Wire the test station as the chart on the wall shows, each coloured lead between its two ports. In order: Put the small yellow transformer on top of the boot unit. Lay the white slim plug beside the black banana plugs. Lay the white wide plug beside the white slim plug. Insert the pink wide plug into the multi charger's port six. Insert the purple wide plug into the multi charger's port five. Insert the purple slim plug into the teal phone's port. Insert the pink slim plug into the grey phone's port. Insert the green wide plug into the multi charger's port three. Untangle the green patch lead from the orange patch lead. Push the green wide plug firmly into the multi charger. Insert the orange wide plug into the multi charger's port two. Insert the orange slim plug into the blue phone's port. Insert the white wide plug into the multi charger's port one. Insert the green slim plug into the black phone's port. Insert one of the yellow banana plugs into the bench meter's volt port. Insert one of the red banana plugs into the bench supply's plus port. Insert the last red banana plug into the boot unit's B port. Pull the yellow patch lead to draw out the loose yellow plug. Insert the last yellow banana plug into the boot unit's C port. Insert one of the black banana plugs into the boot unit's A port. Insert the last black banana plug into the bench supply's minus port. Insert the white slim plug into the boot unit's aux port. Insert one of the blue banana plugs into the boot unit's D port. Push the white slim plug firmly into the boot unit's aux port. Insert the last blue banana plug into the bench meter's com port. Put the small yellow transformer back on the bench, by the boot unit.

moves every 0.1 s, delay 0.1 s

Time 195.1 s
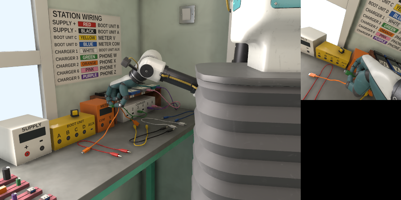C513 R465558474475596485422489561002t518534606i519557608m507544566r490542559l479541553e571540448

R500498499
hold
hold
hold
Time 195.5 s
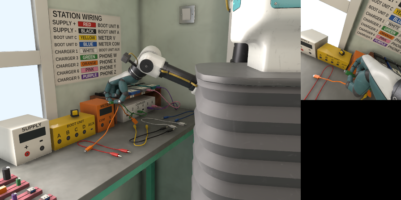C513 R465556473475596484420489560002t518534606i519557608m507544566r490542559l479541553e570540449

hold
hold
hold
hold
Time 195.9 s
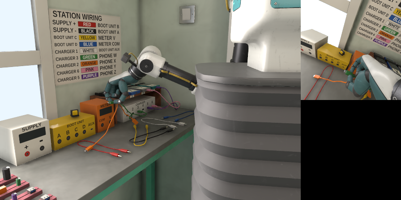C513 R465556473475596484420489560002t518534606i519557608m507544566r490542559l479541553e570540449

R500497499499500500500
R500491499496500503500
R500485500492500506500
R500481500490500508500
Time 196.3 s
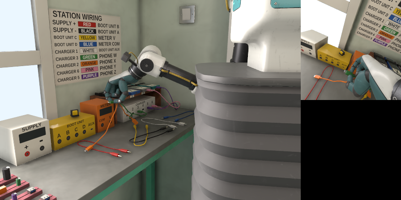C513 R465555473474595482421490560002t518534606i519557608m507544566r490542559l479541553e571540451

R500480499489500509500
R500480499489500509500
R500480499489500509500
R499480499489500509500
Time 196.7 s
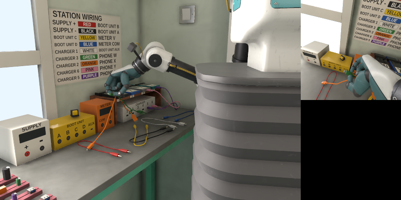C513 R464548473464588469422490562002t518534606i519557608m507544566r490542559l479541553e577535463

R500481499489500509500
R499487499493500506500
R500494499
R499498498i500495498
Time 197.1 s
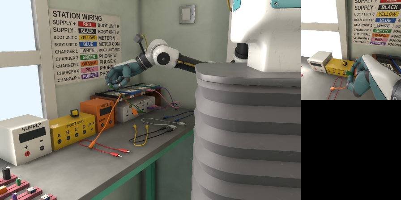C513 R464542473455579458423490563002t518534606i519557608m507544566r490542559l479541553e583528475

Rt501504498i501494497m500500499
R499499498500500500500t500505498m500501498r500501498l500500499
Rt500506497i501493496l500501498
Rt500507497m500501498
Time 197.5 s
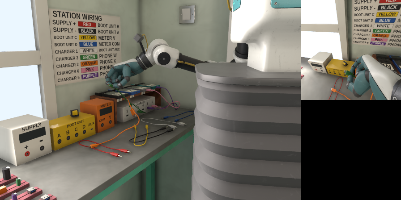C513 R464541473455579457423490563002t518534606i519557609m507544565r490542558l478541553e583528475

Ri502492496r499501499
Rt501507497
hold
Ri501492495r500500499
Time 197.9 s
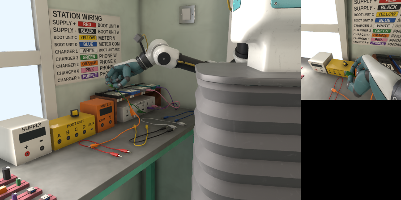C513 R464541473455578457423490563002t517534606i519557609m507545563r490543556l478542551e583528475

hold
hold
hold
hold
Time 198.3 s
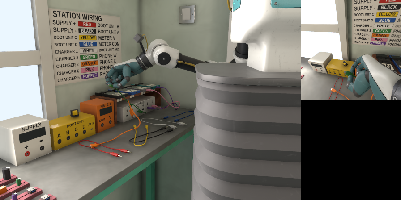C513 R464541473455578457423490563002t517534606i519557609m507545563r490543556l478542551e583528475

hold
hold
hold
hold
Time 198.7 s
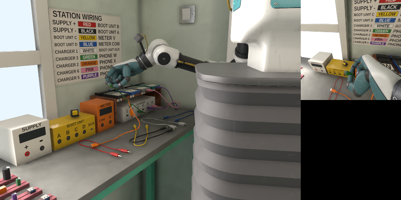C513 R464541473455578457423490563002t517534606i519557609m507545563r490543556l478542551e583528475

hold
hold
hold
hold
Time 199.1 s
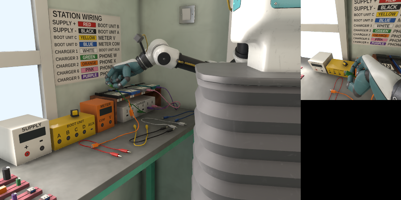C513 R464541473455578457423490563002t517534606i519557609m507545563r490543556l478542551e583528475

hold
hold
hold
hold
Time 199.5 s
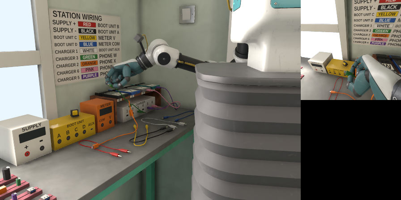C513 R464541473455578457423490563002t517534606i519557609m507545563r490543556l478542551e583528475

hold
R498496497499500501500
R497494494
R496493492498499502500
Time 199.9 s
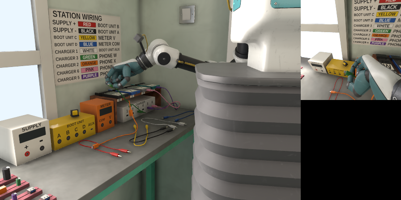C513 R464541473455578457423490563002t517534606i519557609m507545563r490543556l478542551e583528475

R497494491
R498495493
R499497496500500501500
hold
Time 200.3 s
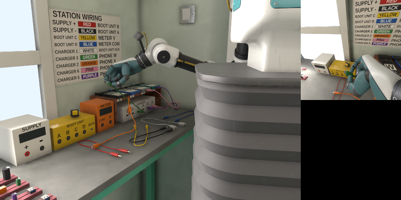C513 R463539470454576455423490563002t517534606i519557609m507545563r490543556l478542551e582529473

R499499499
hold
Rt502508496
hold
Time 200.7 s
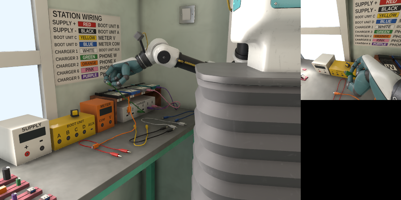C513 R463539470453576455423489563002t517534606i519557609m507545563r490543556l478542551e582529473

R499498498
hold
hold
R499499498
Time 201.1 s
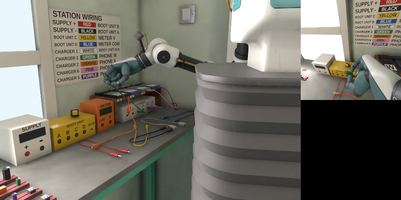C513 R463539470453576455423489563002t518534606i519557609m507545563r490543556l478542551e582529473

hold
hold
hold
hold
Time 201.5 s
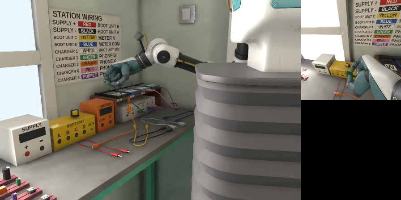C513 R463539470453576455423489563002t518534606i519557609m507545563r490543556l478542551e582530473

hold
hold
hold
hold
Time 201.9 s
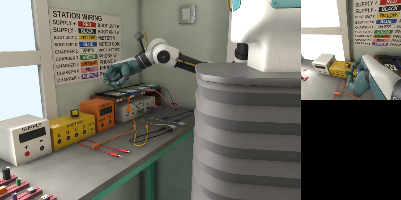C513 R463539470453576455423489563002t518534606i519557609m507545563r490543556l478542551e582530473

hold
hold
hold
hold
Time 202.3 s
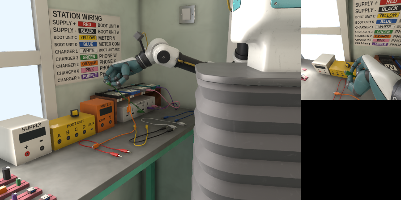C513 R463539470453576455423489563002t518534606i519557609m507545563r490543556l478542551e582530473

hold
hold
hold
hold
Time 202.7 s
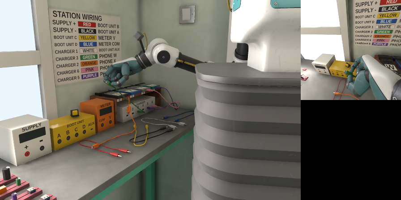C513 R463539470453576455423489563002t518534606i519557609m507545563r490543556l478542551e582530473

hold
hold
hold
hold
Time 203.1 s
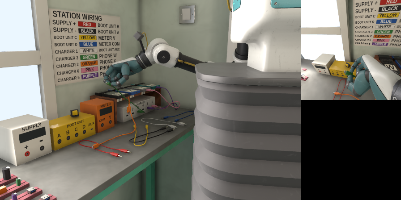C513 R463539470453576455423489563002t518534606i519557609m507545563r490543556l478542551e582530473

hold
hold
R493511494503498498500
R487524490505495496500
R483532485506493495500
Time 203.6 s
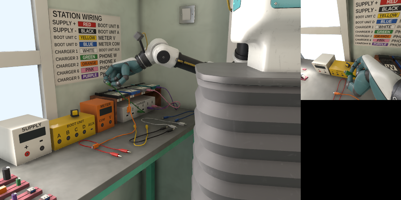C513 R463540470454577456422489562002t518534606i519557609m507545563r490543556l478542551e581531471

R483532484507492495500
R485532484507492495500
R485531485507492495500
R486531485507493495500
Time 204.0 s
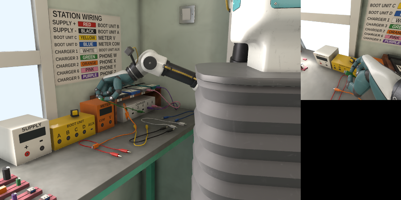C513 R457553464463583458416489553002t518534606i519557609m507545563r490543556l478542551e571538456

R487529485507493496500
R492519489505495497500
R496507495
hold
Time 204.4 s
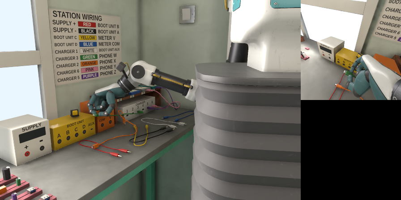C513 R452565459472588462411490544002t518534606i519557609m507545563r490543556l478542551e564541446

hold
hold
hold
hold
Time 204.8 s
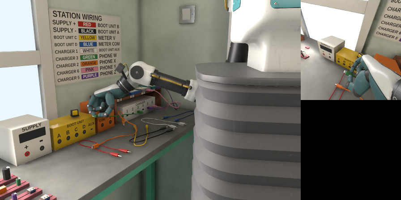C513 R452565459472589463410490543002t518534606i519557609m507545563r490543556l478542551e564541446

hold
hold
hold
hold
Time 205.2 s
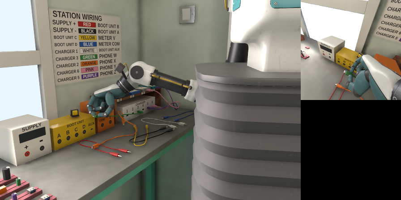C513 R452565459472589463410490543002t518534606i519557609m507545563r490543556l478542551e564541445

hold
R497497494
R495495491
hold
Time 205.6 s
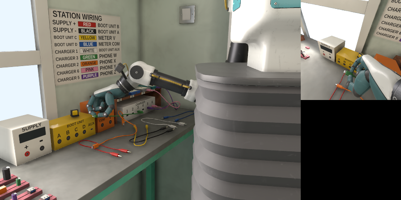C513 R452565458472588463411490544002t518534606i519557609m507545563r490543556l478542551e563541445

hold
hold
R499498498500501501500
hold
